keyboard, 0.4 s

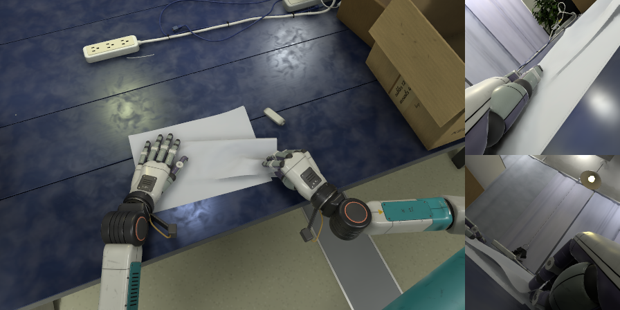R 116 829 426, -54 61 57, -42 -79 45, 0, tips 14 42 123, 24 51 120, 5 50 124, -8 28 64, -17 31 56. L -130 900 416, 10 90 42, -20 43 -88, 26, tips 55 -104 74, 26 -140 92, 5 -150 97, -18 -142 92, -40 -121 80. Camera 1596, 3 88 47, 100 -4 0

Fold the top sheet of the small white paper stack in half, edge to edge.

L> d16 r28 thumb 1 0 0
